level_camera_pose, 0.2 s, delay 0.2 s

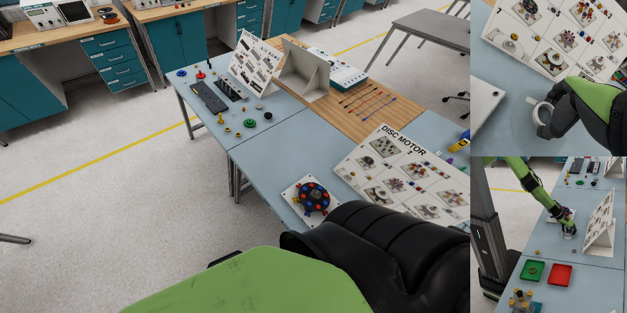R 542 796 195, 0 100 0, 89 0 46, 50, tips 15 11 124, 24 76 125, 6 76 125, -10 40 66. Base. Head -22 56. Camera 815, 0 83 56, 100 0 0
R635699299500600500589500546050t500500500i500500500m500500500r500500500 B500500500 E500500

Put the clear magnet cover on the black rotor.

R634694300500600500588500548033t501519497i499490498m500490497r500500495 E499500
